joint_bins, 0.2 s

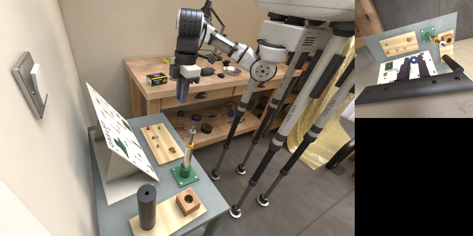R joints 44 108 -76 110 -69 96 -119, 667 109 315, 0 0 -100, -14 99 0, 21. Torso joints 627. Camera 860 576 593, -30 -75 -59, -95 31 9

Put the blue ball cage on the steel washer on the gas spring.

105 128 127 121 127 130 145 1 129
